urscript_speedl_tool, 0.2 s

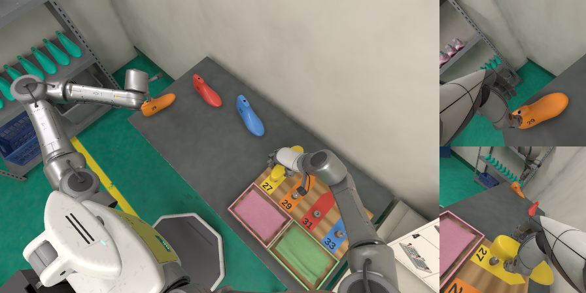R 161 841 270, 1 100 -2, -71 2 70, 37, tips 14 23 134, 25 75 135, 7 77 136, -11 78 131. L -399 853 645, 0 100 0, 63 0 -78, 44, tips 14 -20 134, 25 -81 136, 6 -81 135, -11 -82 131. Base. Camera 978, -7 91 40, 100 7 0

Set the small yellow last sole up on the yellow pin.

speedl(in_tool([0.002, -0.003, 0.013, -0.01, -0.12, 0.00]), a=5) # right
rq_move(202) # right
set_thumb([0.000, 0.000, 0.000]) # right
set_index([0.000, 0.000, 0.000]) # right
set_middle([0.000, 0.000, 0.000]) # right
set_ring([0.000, 0.000, 0.000]) # right
speedl(in_tool([0.000, 0.000, 0.000, 0.00, 0.00, 0.00]), a=5) # left
rq_move(146) # left
set_thumb([0.000, 0.000, 0.000]) # left
set_index([0.000, 0.000, 0.000]) # left
set_middle([0.000, 0.000, 0.000]) # left
set_ring([0.000, 0.000, 0.000]) # left
set_base([0.000, 0.000, 0.00])
